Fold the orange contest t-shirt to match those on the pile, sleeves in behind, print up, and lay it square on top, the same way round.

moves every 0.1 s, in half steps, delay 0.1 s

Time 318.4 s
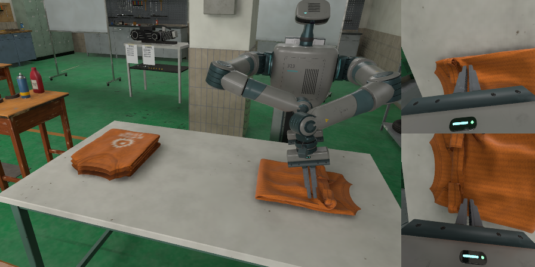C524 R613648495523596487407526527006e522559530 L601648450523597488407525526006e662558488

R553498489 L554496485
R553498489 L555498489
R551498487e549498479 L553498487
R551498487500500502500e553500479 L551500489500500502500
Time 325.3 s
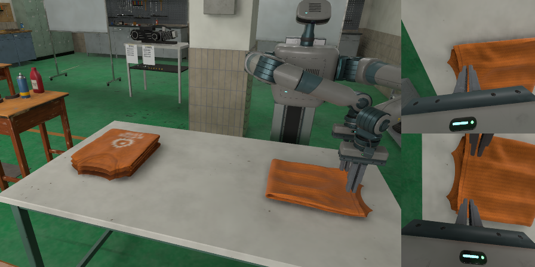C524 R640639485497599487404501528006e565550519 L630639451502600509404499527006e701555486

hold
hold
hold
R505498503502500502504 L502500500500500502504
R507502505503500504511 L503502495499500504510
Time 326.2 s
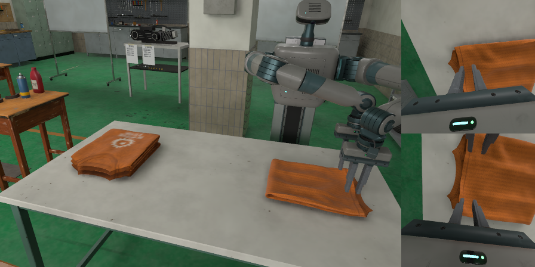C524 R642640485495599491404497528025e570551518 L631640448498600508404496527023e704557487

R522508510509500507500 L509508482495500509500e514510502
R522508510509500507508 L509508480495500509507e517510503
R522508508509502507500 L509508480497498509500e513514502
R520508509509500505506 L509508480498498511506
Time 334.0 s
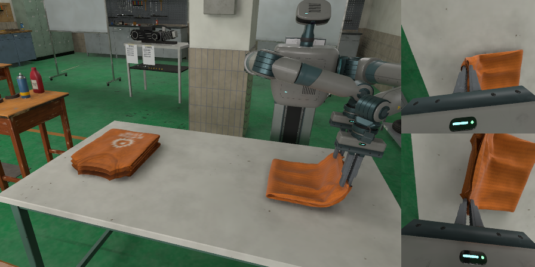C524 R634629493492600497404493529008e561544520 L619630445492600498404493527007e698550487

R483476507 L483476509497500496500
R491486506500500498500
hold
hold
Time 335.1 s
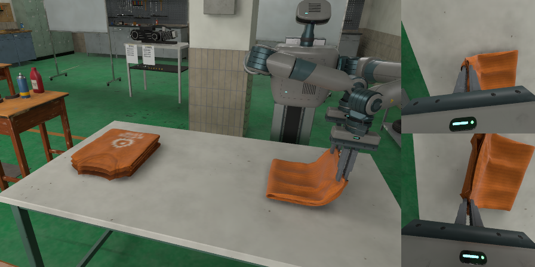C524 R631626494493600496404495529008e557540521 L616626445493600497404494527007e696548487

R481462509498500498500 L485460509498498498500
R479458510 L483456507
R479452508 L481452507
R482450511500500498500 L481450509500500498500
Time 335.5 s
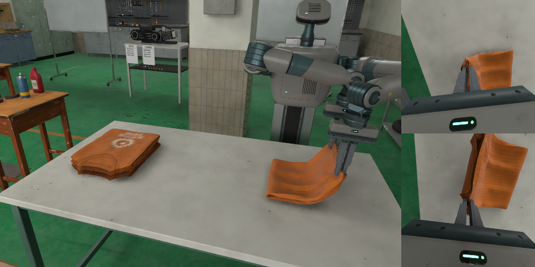C524 R629620495494600495404496529008e553536523 L614620446493600496404495526007e694544487

R484446511 L482448511499500496500e472472505
R482444511500500498500 L482444511e473466507
R482442513 L484440511497500496500
R482440513500500498500 L483438509
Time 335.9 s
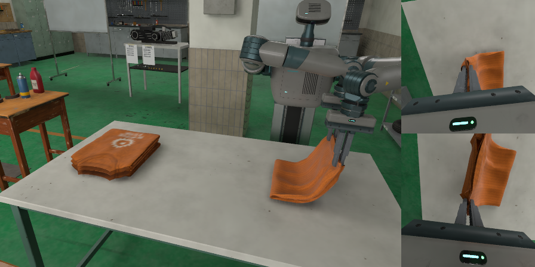C524 R626611496495600495404497529008e549531525 L611612448495600496404496527007e690539488

R486436513 L486434511
R486436511498500498500 L488434510498500498500
R488434510498500498500 L490432510
R490434512e485462519 L490434510497500496500
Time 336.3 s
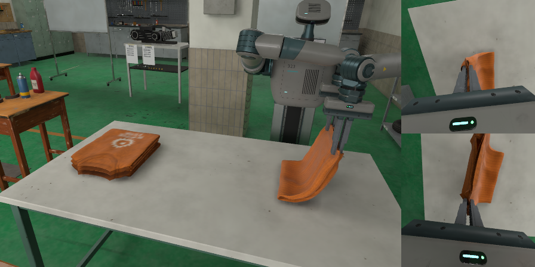C524 R623601497496600494404498529008e546526528 L609601449495600494404497527007e688533489

R494432511500500498500 L491432510
R496430511500500498500 L495432509
R497430509 L499432508498500498500e484466511
R501432508 L501434508e486464513
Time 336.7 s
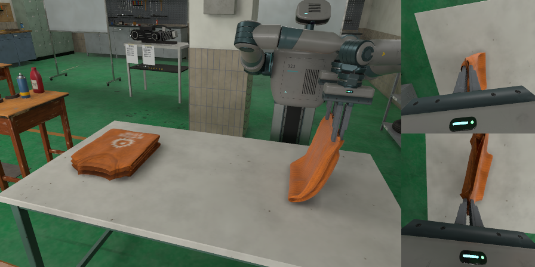C524 R622590499497600493404499529008e544519531 L608590450497600494404499527007e686528491

R502434510 L502436510
R504434510498500500500 L502438510
R504436511 L502438510
R504438511 L502440510
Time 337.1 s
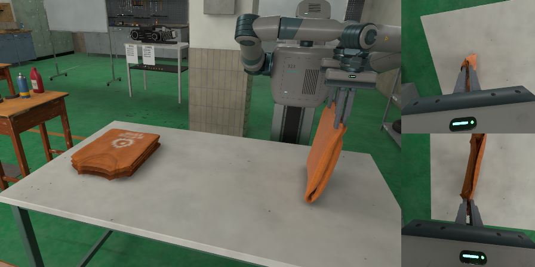C524 R623579500497600493404500529008e545514533 L608580451497600493404499527007e685522493

R504442511 L504442511
R504444510 L504444511
R506448509 L506446509498500498500
R506450509498498500500 L508450509
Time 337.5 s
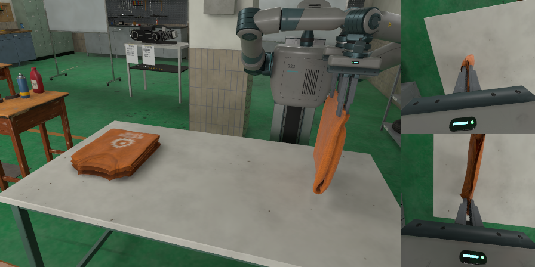C524 R623569501497600492404500529008e547509535 L609570453497600493404499527007e685518495

R505454507e510476512 L508454509e496476511
R507458507 L508456509498500500500
R508462509 L508460509
R508466509 L509462507
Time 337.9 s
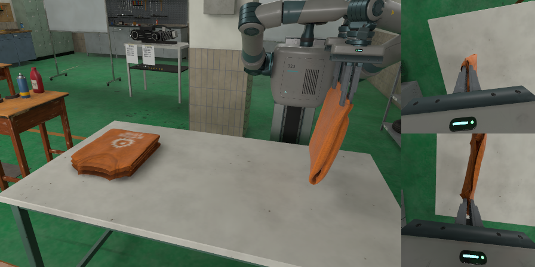C524 R625562502497600491404500528008e549505537 L610563454497600492404499527007e685514497

R507470507 L509466505
R505480503 L505476505
R503488504
hold
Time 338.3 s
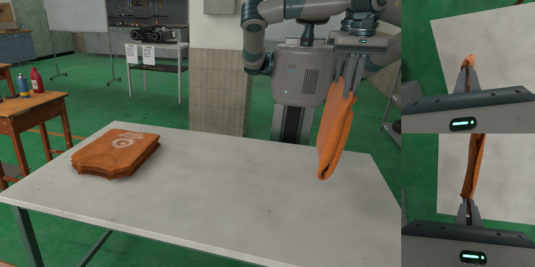C524 R626558502497600491404500528008e550503538 L611558454497600492404499527007e686512498

hold
hold
L500498502
hold
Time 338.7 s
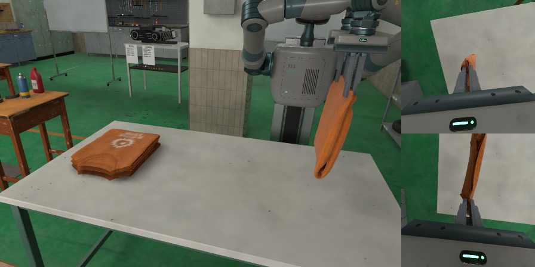C524 R626558502497600491404500528008e550503538 L611558454497600492404499527007e686512498

hold
L502498502
hold
hold
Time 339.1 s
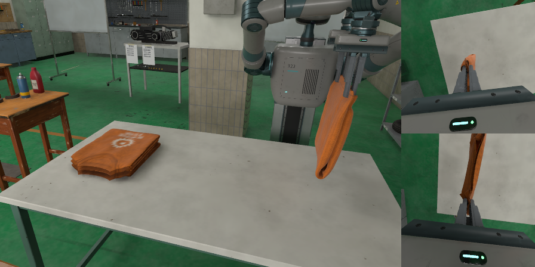C524 R626558502497600491404500528008e550503538 L612558454497600492404499527007e686512498

hold
hold
hold
hold
hold
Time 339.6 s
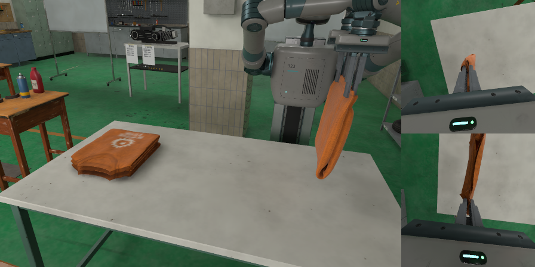C524 R626558502497600491404500528008e550503538 L612558454497600492404499527007e686512498

hold
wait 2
B499497500
B498492500
B497486500
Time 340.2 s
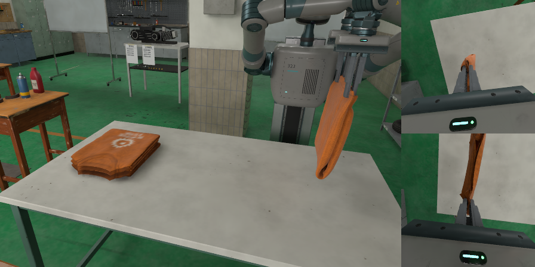C524 R625558503497600492404499528008e549503539 L611558454497600492404499527007e685512499

B496480500
B495473499
B494468499
B493462499
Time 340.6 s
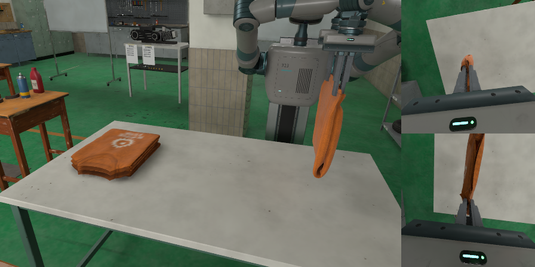C524 R617558507497600491404500528008e542503542 L603558458497600492404499527007e678512502

B492457500
B491452500
B489448499
B488444499
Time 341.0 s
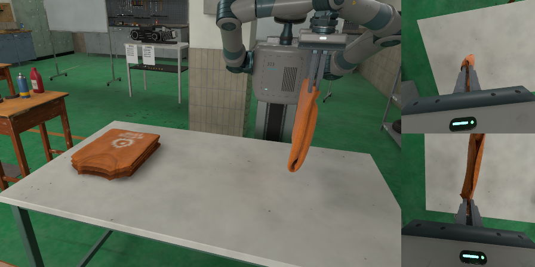C524 R598558516497600492404500529008e522503553 L583558468497600492404499527007e657512512

B488440499
B488436499
B487432499
B486430499
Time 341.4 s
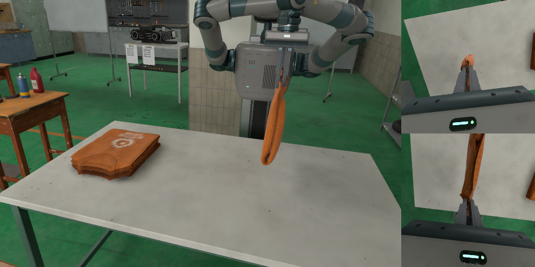C524 R573558529497600491404500529008e498503565 L559558480497600492404499528007e633512524

B485428499
B485426499
B485425499
B485425499
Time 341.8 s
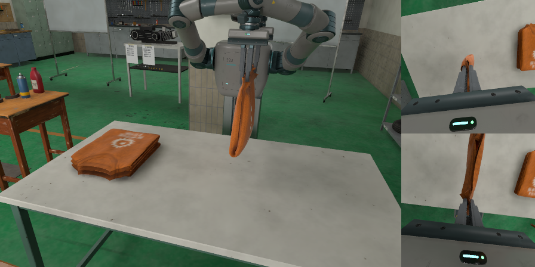C524 R545558543497600491404500529008e470503580 L531558495497600492404499528007e605512538

B485424498
B485424498
B485425499
B486426499
